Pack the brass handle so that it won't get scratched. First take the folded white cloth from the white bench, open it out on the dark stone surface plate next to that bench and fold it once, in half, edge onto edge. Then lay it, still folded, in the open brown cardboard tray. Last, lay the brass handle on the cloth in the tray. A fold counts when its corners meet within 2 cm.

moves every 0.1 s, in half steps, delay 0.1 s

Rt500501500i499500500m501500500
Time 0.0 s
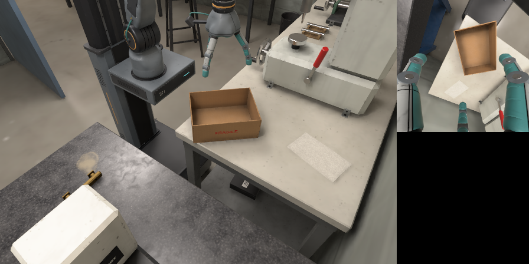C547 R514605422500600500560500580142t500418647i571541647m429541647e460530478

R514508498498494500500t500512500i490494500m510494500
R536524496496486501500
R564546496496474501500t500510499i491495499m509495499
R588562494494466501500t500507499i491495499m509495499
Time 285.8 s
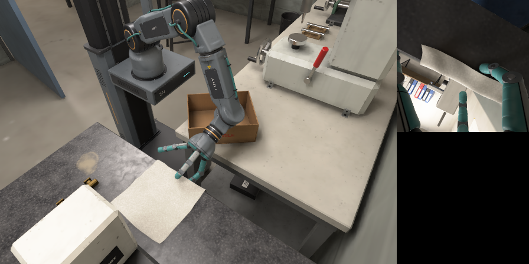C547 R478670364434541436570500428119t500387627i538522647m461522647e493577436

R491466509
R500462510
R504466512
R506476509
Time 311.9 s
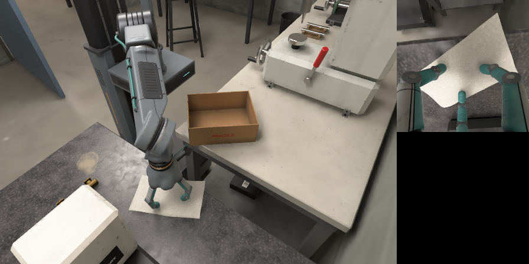C547 R473664343500600498533499406072t500456647i537523647m461520647e456579417

R501512504504454499500m501505500
R501512504502454500500
R501512504502456500500t500500499
R501512504502456500500i502498500
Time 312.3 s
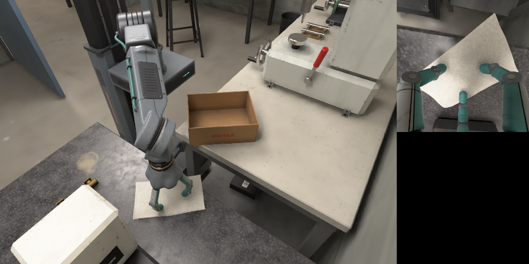C547 R473664343500600499555499417072t500456647i538522647m462523646e456579417

R501512504502456500500m500503501
R501512506502456500500
R501510506502456500500t500499501
R501512506504456499500i502499501m500502501
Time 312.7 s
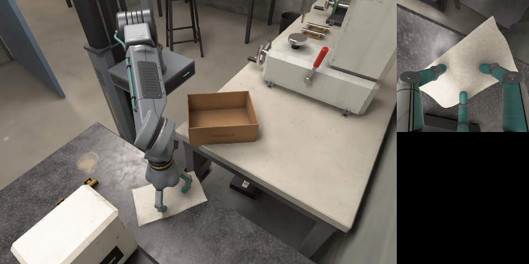C547 R473664343501600498573498432072t500456646i538522646m462523646e456578417

R501512504504454499500m500502501
R501512504502454500500
R501512504502456500500m500502501
R501512506502456500500
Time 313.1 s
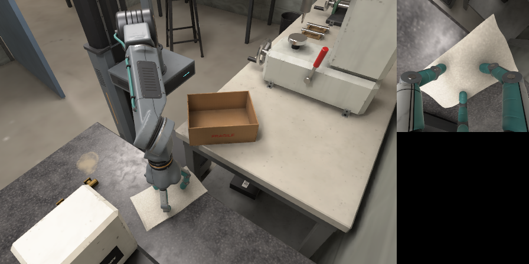C547 R473664344501600499588499452072t500456647i538521647m462523647e456578417

R499512504502458502500
R499512504502462502500
R501512504502472500500
R501512504502482500500i502500501m500502501
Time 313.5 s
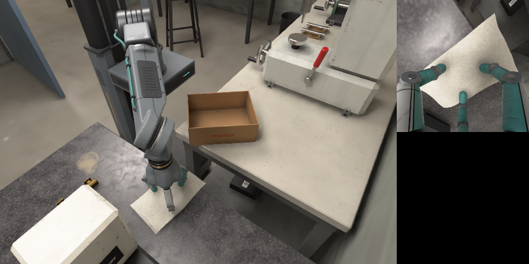C547 R473664344501600499596499472072t500456647i538522647m462522647e456578418

hold
hold
hold
hold
R503512506
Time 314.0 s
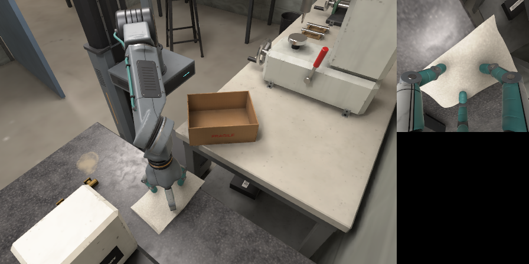C547 R473664344501600499597498477072t500456647i538522647m462522647e456577418

R506512511
R508512515
Ri503500500m501502500
hold
hold
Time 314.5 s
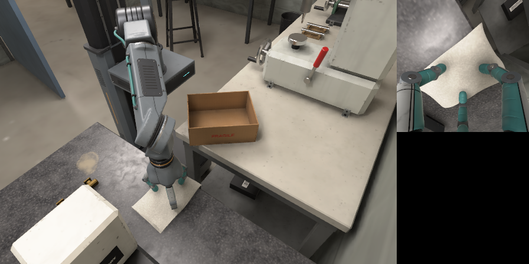C547 R474664345501600499597498478072t500456647i537521647m461522647e456576419

Rm501501500
Rt500500501
R500498500500500500500i504501500
R503486504500502500500
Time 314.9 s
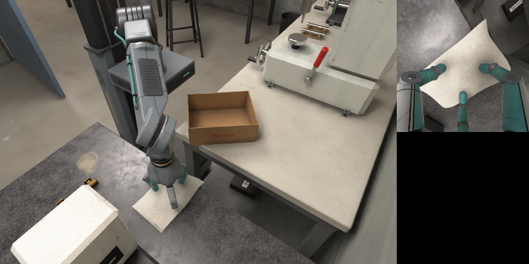C547 R474664345501600499598499478072t500456647i538521646m462522646e457576419

R508468511500502502500i503501501
R514458522493508507500t500500499i499500500
R519456533484516513500m500499500
R523466541477522518500i497500500
